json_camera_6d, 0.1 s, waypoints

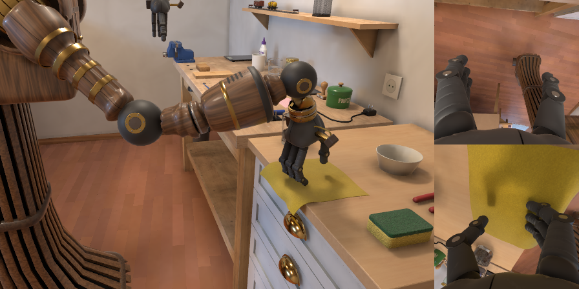R 228 54 837, 25 81 53, -82 47 -33, 68, tips 0 -44 145, 23 42 146, 0 42 147, -23 42 147. L -227 -447 1401, -1 91 41, 25 40 -88, 126, tips 0 76 145, 23 -74 147, 0 -74 147, -23 -74 147. Camera 1315, 1 -91 -41
{"right": {"position": [0.228, 0.054, 0.837], "rotation": [0.517, 0.349, -0.781, -0.817, 0.472, -0.330], "gripper": 0.068, "thumb": [0.000, -0.044, 0.145], "index": [0.023, 0.042, 0.146], "middle": [0.000, 0.042, 0.147], "ring": [-0.023, 0.042, 0.147]}, "left": {"position": [-0.227, -0.447, 1.401], "rotation": [0.967, -0.091, 0.237, 0.254, 0.395, -0.883], "gripper": 0.126, "thumb": [0.000, 0.076, 0.145], "index": [0.023, -0.074, 0.147], "middle": [0.000, -0.074, 0.147], "ring": [-0.023, -0.074, 0.147]}}

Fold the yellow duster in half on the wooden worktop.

{"right": {"position": [0.230, 0.056, 0.837], "rotation": [0.523, 0.351, -0.776, -0.815, 0.473, -0.335], "gripper": 0.070, "thumb": [0.000, -0.043, 0.145], "index": [0.023, 0.042, 0.147], "middle": [0.000, 0.044, 0.147], "ring": [-0.023, 0.044, 0.146]}, "left": {"position": [-0.227, -0.447, 1.402], "rotation": [0.967, -0.091, 0.237, 0.254, 0.396, -0.883], "gripper": 0.126, "thumb": [0.000, 0.076, 0.145], "index": [0.023, -0.074, 0.147], "middle": [0.000, -0.074, 0.147], "ring": [-0.023, -0.074, 0.147]}}
